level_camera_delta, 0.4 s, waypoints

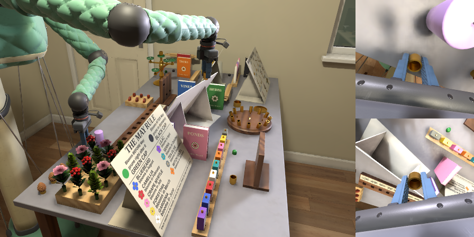R 132 414 1212, 0 100 0, 41 0 -91, 26. L -448 727 1136, 0 100 0, -4 0 -100, 27. Base. Camera 750, 0 47 88, 100 0 0

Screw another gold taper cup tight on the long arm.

R439500642500478500491 L500500500500500500491 B500500500
